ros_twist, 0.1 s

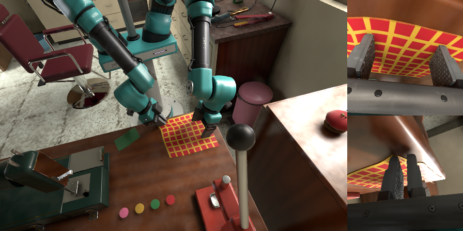R 667 -18 21, 19 43 -88, -91 41 1, 10. L 753 127 19, 1 -34 -94, 100 2 0, 78. Camera 1113 -47 599, -62 12 -78, 32 94 -11

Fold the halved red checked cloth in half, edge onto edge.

right_twist: {linear: {x: 0.006, y: -0.013, z: 0.065}, angular: {x: -0.01, y: 0.03, z: 0.04}}
right_gripper: {position: 0.012}
left_twist: {linear: {x: 0.000, y: 0.000, z: 0.000}, angular: {x: 0.00, y: 0.00, z: 0.00}}
left_gripper: {position: 0.078}
